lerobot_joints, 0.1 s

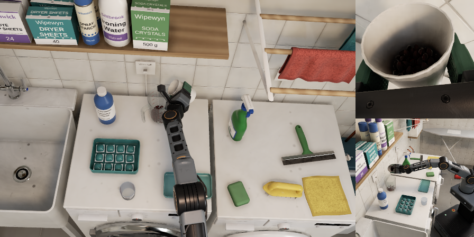R joints 35 57 54 79 -21 53, 661 -499 209, 54 -80 -26, -35 -50 79, 66. Torso joints 487. Camera 111 153 1424, 33 -39 -86, -69 -72 6
{"j1.pos": 34.9, "j2.pos": 56.7, "j3.pos": 53.8, "j4.pos": 78.7, "j5.pos": -20.8, "j6.pos": 52.6, "grip.pos": 70, "t1.pos": 487.1}

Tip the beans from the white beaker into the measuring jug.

{"j1.pos": 34.7, "j2.pos": 57.3, "j3.pos": 53.3, "j4.pos": 77.4, "j5.pos": -21.0, "j6.pos": 46.6, "grip.pos": 65, "t1.pos": 487.2}
